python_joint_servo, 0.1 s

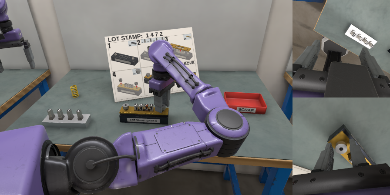R joints 136 94 59 106 -41 -131 23, 408 -495 69, 1 0 -100, -61 80 0, 38. L joints 138 -14 33 41 28 -119 72, 557 -6 249, 0 0 -100, 0 -100 0, 94. Torso joints 634. Camera -242 -290 519, 84 -19 -52, -25 -97 -5
right.servo_j([2.366, 1.646, 1.029, 1.845, -0.719, -2.289, 0.400])
right.gripper.move(0.038)
left.servo_j([2.413, -0.240, 0.568, 0.716, 0.495, -2.080, 1.259])
left.gripper.move(0.094)
torso.move(0.634)

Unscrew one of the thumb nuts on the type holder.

right.servo_j([2.366, 1.645, 1.029, 1.844, -0.720, -2.288, 0.399])
right.gripper.move(0.035)
